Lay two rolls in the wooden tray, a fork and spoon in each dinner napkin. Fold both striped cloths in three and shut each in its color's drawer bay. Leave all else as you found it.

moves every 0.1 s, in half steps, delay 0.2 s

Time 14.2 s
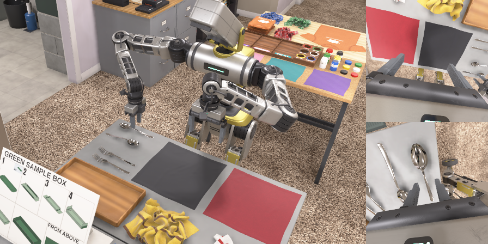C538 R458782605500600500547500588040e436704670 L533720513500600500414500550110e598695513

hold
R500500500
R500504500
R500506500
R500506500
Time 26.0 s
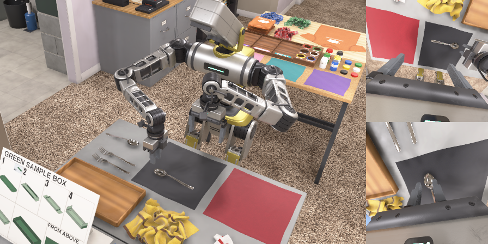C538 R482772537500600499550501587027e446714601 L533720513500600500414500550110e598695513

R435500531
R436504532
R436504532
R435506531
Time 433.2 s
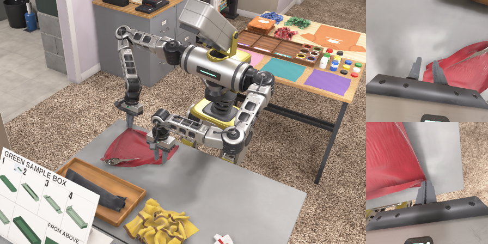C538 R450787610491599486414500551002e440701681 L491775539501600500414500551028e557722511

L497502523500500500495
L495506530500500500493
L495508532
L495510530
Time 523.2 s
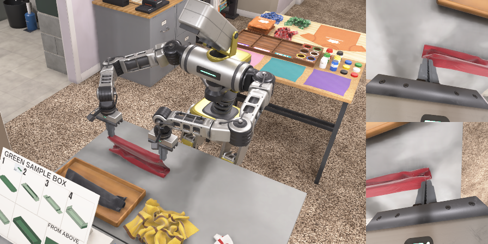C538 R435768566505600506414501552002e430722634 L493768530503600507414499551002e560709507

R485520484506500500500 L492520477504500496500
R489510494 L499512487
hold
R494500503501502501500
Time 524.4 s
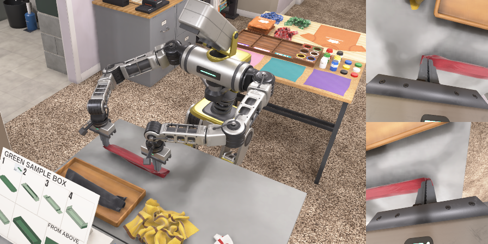C538 R430775559509599514415501552002e432724623 L489775524508599515414499551002e556713510

R492522491510500496500 L495524486507500493500
R490522493510500496500e508494471 L498524486507500493500
R492522494510500496500e507490469 L497524489509500495500
R493522493510500496500e509494469 L497524489509500495500
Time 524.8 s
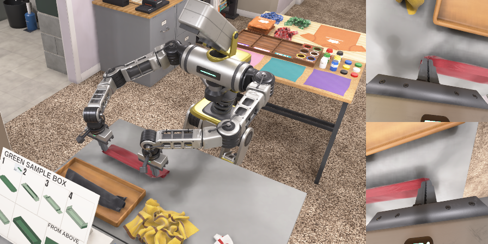C538 R429780557513597521414501552002e434725616 L487780521512597521414500551002e552716513

R495524494510500496500 L499524490507500493500
R493522496509500497500 L497522491507500493500
R494518497506500497500 L499520493506500495500
R496514498506502497500 L500514494504500496500
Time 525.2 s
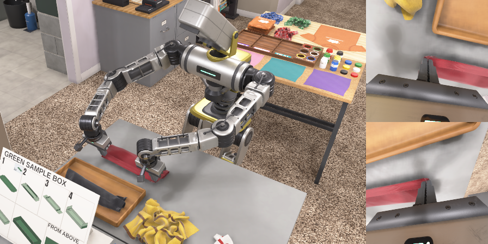C538 R428785555517595527414500552002e437725610 L486785520516595527414500551002e547718517

L502508496
R499502501
hold
hold
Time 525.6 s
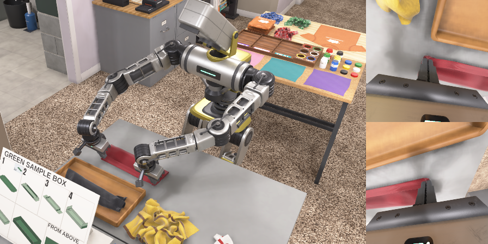C538 R428787555518594529415500552002e438725607 L486787519517594530414500551002e545720519

R496500501500500500514 L503500497499500499514
R494502503500498500508 L503500497499500499508
L504500496
R499500501 L502500496500500500506
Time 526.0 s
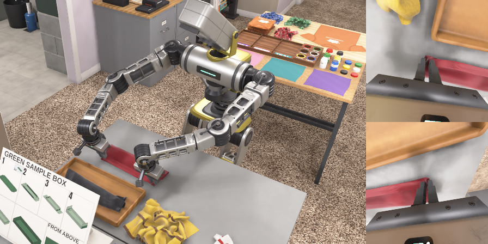C538 R427787555518594529414500552016e438725607 L486787519518594529414500551010e545719519

R496500501500500500507 L503502494
R496502501500500500510 L503502497500500500504
R497502500 L503500497
R499500501
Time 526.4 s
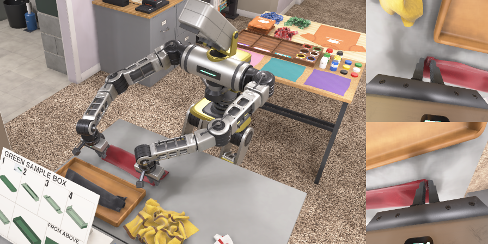C538 R427787555518594529414500552009e438725607 L487787518518594529414500551020e545720519

L501500499
hold
hold
hold
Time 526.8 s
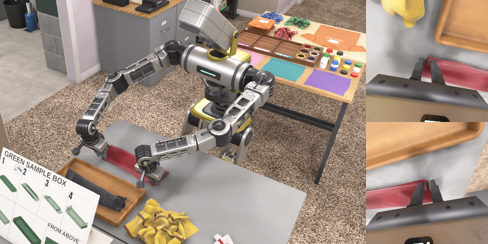C538 R426787556518594530414500551019e438725607 L487787518518594529414500551020e546720519

hold
R496484498500500500504 L502484496500500500503
R492468500500500500516 L503466492500500500515
R492452500498506504500 L504452493498506504500e516468476
R496446501498512507506e481468518 L504448499498514507506e521468475
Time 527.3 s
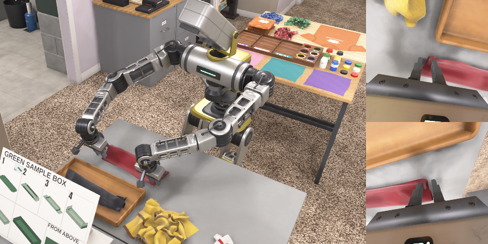C538 R426784555518594530414500551035e437723607 L487783517518594529414500551035e546718517

R501458504495522510500e478470529 L504460504497522511500
R505476506495528513504e484488532 L504476510495528513504
R507488507495532513500 L504486510495530513500
R507492507494532514503 L504490510494532514503
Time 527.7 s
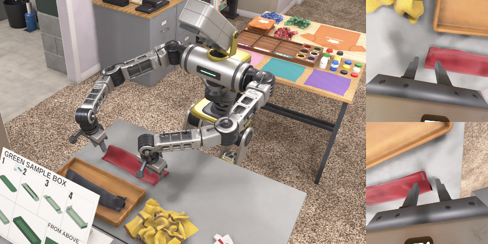C538 R426775556515596524423496564045e433718613 L488775518514596524423496564045e551713512

R507494507493532513500 L505494511493532513500
R508494506494532511503 L505496511494532511504
R508496509494532511500 L504496510495532510500
R508496509494532511504 L504496510495532510503
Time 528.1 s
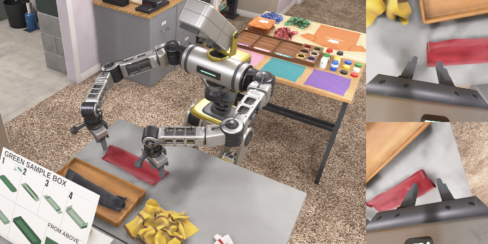C538 R427773558510598517442492581051e431719620 L489773520510598516442493581052e556712509

R510496507494534508500 L504496513494534508500
R508498506496534507503 L504498513494534508503
R508500506496534507500 L503500511496534507500
R510500507496534507504 L504500510496534507504e509490495
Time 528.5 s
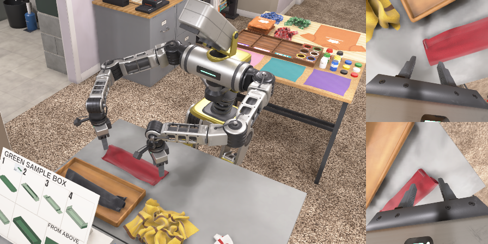C538 R429772559506599510465492593058e430719626 L490772523506599510465493593058e558711508

R510500507497534506500 L504500513497534506500
R510500507496534504503 L504500513497534506503
R510502505496534504500 L502502514497534506500
R508502506496534504503 L502502514496534504503
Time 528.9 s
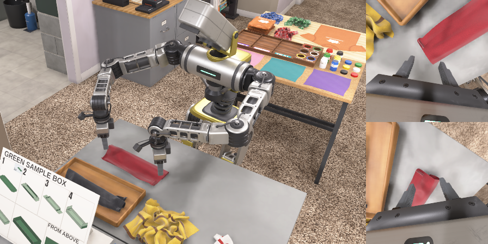C538 R431772561504600506491495599065e430720630 L491773525503600506491495599065e559710507

R510502507497534503500 L502502514497534503500
R511502506497536503500 L501502513497534503500
R511504506497536503500 L503504511497534503500
R511506506497534503505 L504504513497534503505
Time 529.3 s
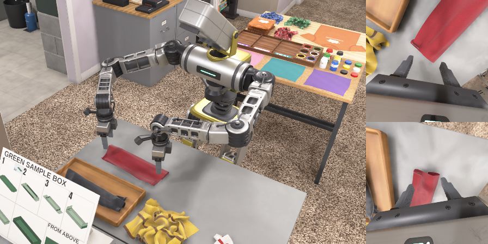C538 R434773562502600502518497598068e430720633 L491773528501600502518498598068e559710507

R511506506499534501500 L504506513499534501500
R511506506499534501500 L503508511499534501500
R508506506499528501500 L501508510499528501500
R507506504500520500500 L500504508499520501500
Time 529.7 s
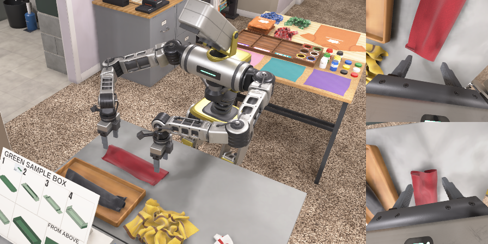C538 R436774563501600500543500590073e430721635 L492774531500600500543500590073e560711507

L500502506500510500500
R500500500500502500500
R500500500
hold
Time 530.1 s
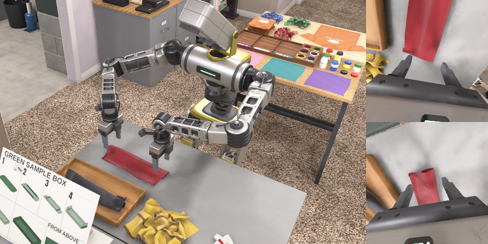C538 R437775564501600500551500586073e430722636 L492775532500600500551500586073e559711507

R500502500500500500503
R500504500 L500504500
R501508501500500500496 L500510503500500500503
R503514503 L498516504e494500503
R501518504 L498520504500500500494
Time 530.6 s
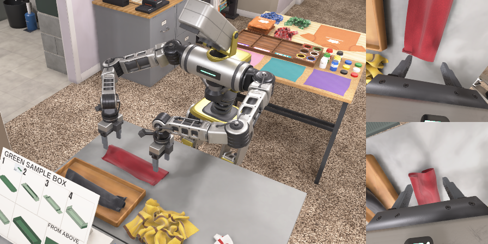C538 R437776564500600500551500586070e430722636 L492776532500600500551500586076e559711507

R501520504 L498522504
R503520503 L501524504
R501522501 L501524501
R500522500500500500503 L500524500
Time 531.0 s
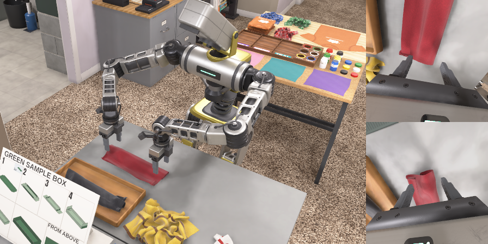C538 R437780565500600500551500586069e431724637 L492781533500600500551500586070e558713508

R500524500 L500522500
R500524500500500500496 L500520500
R500522500 L500520500
R500522500 L500518500
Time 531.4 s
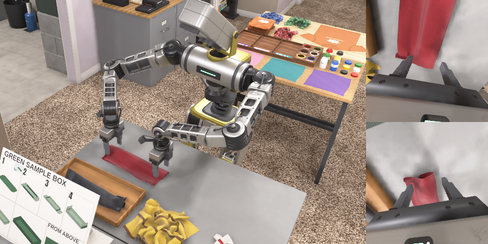C538 R437785565500600500551500586069e431725637 L492786533500600500551500586070e558716509

R500518500 L500514500
R500512500 L500510500
R499506499 L500506500
hold
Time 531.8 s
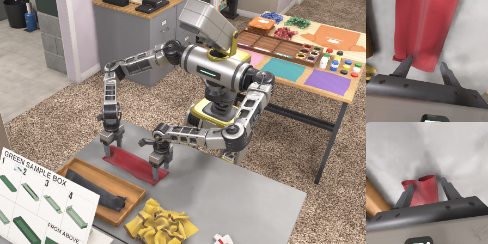C538 R437789565501600500552500586068e432727637 L492789533500600500551500586070e558717510

R500500500
hold
R500500500
hold
R500502500 L500502500
R500504500 L500504500
R500506500 L500506500
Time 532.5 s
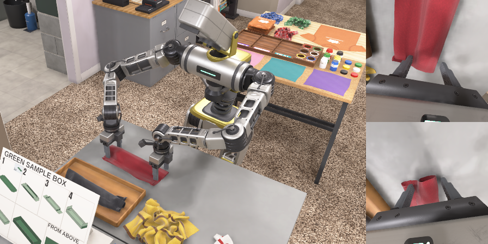C538 R437789565500600500552500586068e432727636 L492789533500600500551500586070e558718510

R500506500
L500506500
R500506500500500500490 L500506500500500500490
hold
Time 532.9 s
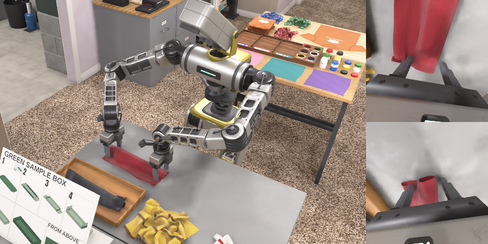C538 R437790565500600500552500586068e432727636 L492790533500600500551500586070e558718510

hold
L501504501
R501504501503500497490 L501504501501500499490
hold
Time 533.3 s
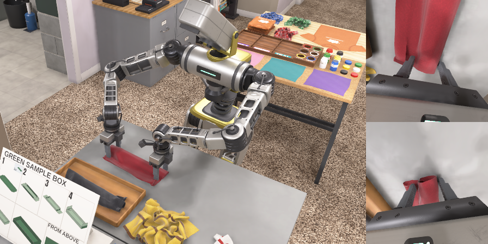C538 R437790565499600499552501586058e432727637 L492790533499600499551501586060e558718510

R503506503501500499490 L501504501501500499490
hold
L501504501501500499497
R500504503
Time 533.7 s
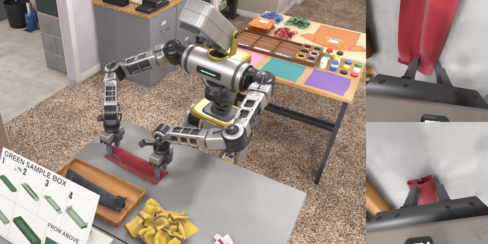C538 R437790565500600499552501586039e432727637 L492790533499600499551501586041e558718510

R500506503501500499490 L501506501501500499490
L501504501501500499490
hold
hold
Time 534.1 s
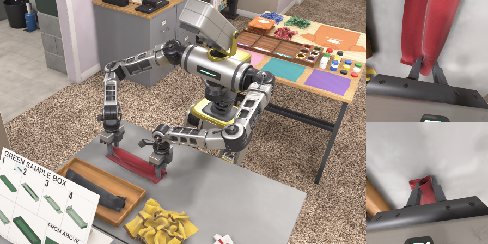C538 R437790565500600499552501586029e432727637 L492790533500600499551501586028e558718510

R501504501503500500490 L501506501501500499490
L501506501501500499490
R501506501501500499500
L501504501
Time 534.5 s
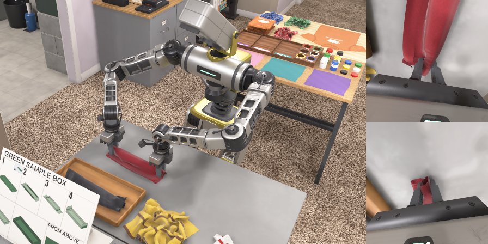C538 R437790565499600500552501586019e432727636 L492790533500600499551501586019e558718510

R500506503501500499490 L501504501501500499491
hold
L501506501
R501504501
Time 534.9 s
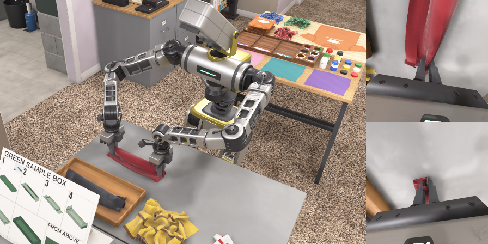C538 R437790565500600500551501586009e432727636 L492790533500600500551500586010e558718510

R501504501501500499495 L501504501500500500495
R500506503 L501504501500502500495
R500506503
L501506499501500499500
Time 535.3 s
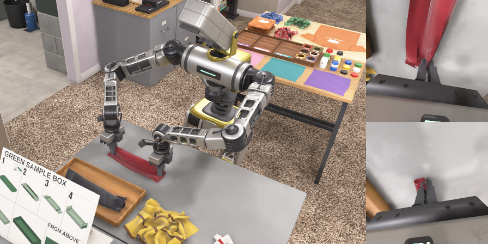C538 R437790565500600500551500586004e432727636 L492790533499600499551501586006e558718510

hold
hold
hold
L503504500
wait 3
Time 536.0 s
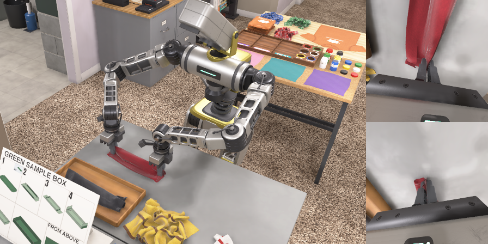C538 R437790565500600500551500586004e432727636 L492790533500600500551500586006e558718510

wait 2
R500498503 L501498499
R499492501 L501492499
R497482500 L500482497
R499476499 L500476497
R499474499 L500474497
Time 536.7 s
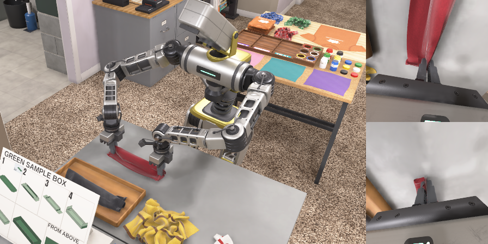C538 R437788565500600500551500586004e432726636 L492788533500600500551500586005e558717509

R497474497 L499472496
R497474497 L499472496
R497474497 L502474496
R499472499 L500474497
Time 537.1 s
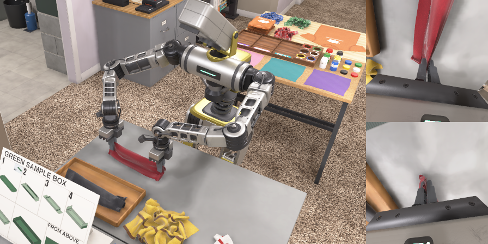C538 R437782564500600500551500586004e431724636 L492782532500600500551500586005e558714508

R497472497 L499472496
R496474496 L499474496
R497474497 L499474496
R497474497 L499474496
